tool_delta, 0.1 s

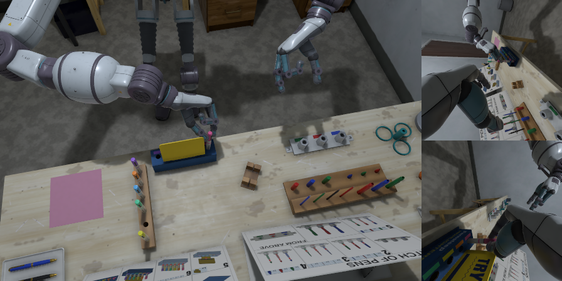R -1 850 440, 37 69 -62, 85 1 52, 0, tips 21 44 153, 25 72 154, 9 56 78. L 260 714 538, 22 64 -73, 96 0 29, 61, tips 21 -2 153, 21 -114 154, 8 -54 93. Base. Camera 987, 1 90 44, 100 -1 0

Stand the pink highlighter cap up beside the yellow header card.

R505492509493503508500t506526490i504476489m500500500 L500500500500500500501t500500500i500500500m500500500
